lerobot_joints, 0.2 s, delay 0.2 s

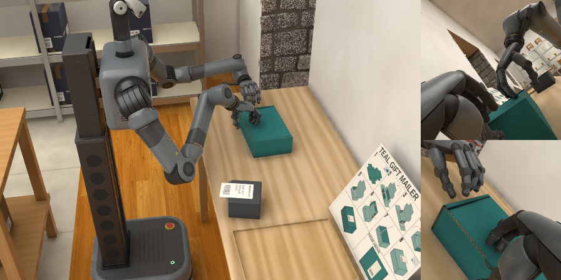R joints 23 21 -48 121 7 -82 40, 500 24 889, 8 5 -100, 92 39 9, 52, tips 16 12 123, 27 81 125, 6 81 124, -16 82 121. L joints 19 32 1 80 119 -84 -80, 552 176 884, 9 -78 -62, -8 62 -78, 25, tips 17 -23 124, 26 -70 125, 6 -59 121, -15 -70 121. Torso joints 628. Base. Camera 182 -1681 2021, 8 81 -57, 99 -12 -3
{"right_j1.pos": 22.9, "right_j2.pos": 21.2, "right_j3.pos": -48.1, "right_j4.pos": 120.5, "right_j5.pos": 6.5, "right_j6.pos": -82.3, "right_j7.pos": 40.3, "right_grip.pos": 55, "right_thumb_x.pos": 16.3, "right_thumb_y.pos": 12.2, "right_thumb_z.pos": 123.3, "right_index_x.pos": 26.7, "right_index_y.pos": 81.3, "right_index_z.pos": 124.9, "right_middle_x.pos": 5.6, "right_middle_y.pos": 81.0, "right_middle_z.pos": 123.9, "right_ring_x.pos": -15.8, "right_ring_y.pos": 82.2, "right_ring_z.pos": 120.5, "left_j1.pos": 18.6, "left_j2.pos": 32.4, "left_j3.pos": 0.7, "left_j4.pos": 80.0, "left_j5.pos": 119.5, "left_j6.pos": -84.2, "left_j7.pos": -79.9, "left_grip.pos": 26, "left_thumb_x.pos": 16.9, "left_thumb_y.pos": -23.2, "left_thumb_z.pos": 124.0, "left_index_x.pos": 25.6, "left_index_y.pos": -70.1, "left_index_z.pos": 125.0, "left_middle_x.pos": 5.6, "left_middle_y.pos": -58.9, "left_middle_z.pos": 121.3, "left_ring_x.pos": -14.7, "left_ring_y.pos": -70.3, "left_ring_z.pos": 121.1, "t1.pos": 628.4, "forward.pos": 0.0, "left.pos": 0.0, "turn_left.pos": 0.0}

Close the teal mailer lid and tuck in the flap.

{"right_j1.pos": 25.4, "right_j2.pos": 20.2, "right_j3.pos": -46.1, "right_j4.pos": 122.6, "right_j5.pos": 8.9, "right_j6.pos": -87.2, "right_j7.pos": 39.7, "right_grip.pos": 56, "right_thumb_x.pos": 16.4, "right_thumb_y.pos": 11.9, "right_thumb_z.pos": 123.3, "right_index_x.pos": 26.7, "right_index_y.pos": 82.3, "right_index_z.pos": 124.9, "right_middle_x.pos": 5.6, "right_middle_y.pos": 80.7, "right_middle_z.pos": 124.0, "right_ring_x.pos": -15.7, "right_ring_y.pos": 82.4, "right_ring_z.pos": 120.5, "left_j1.pos": 16.8, "left_j2.pos": 36.4, "left_j3.pos": 3.1, "left_j4.pos": 86.5, "left_j5.pos": 122.5, "left_j6.pos": -83.7, "left_j7.pos": -74.4, "left_grip.pos": 31, "left_thumb_x.pos": 16.8, "left_thumb_y.pos": -22.5, "left_thumb_z.pos": 123.6, "left_index_x.pos": 25.6, "left_index_y.pos": -70.0, "left_index_z.pos": 125.0, "left_middle_x.pos": 5.6, "left_middle_y.pos": -69.0, "left_middle_z.pos": 124.5, "left_ring_x.pos": -15.2, "left_ring_y.pos": -71.0, "left_ring_z.pos": 121.1, "t1.pos": 628.0, "forward.pos": 0.0, "left.pos": 0.0, "turn_left.pos": 0.0}
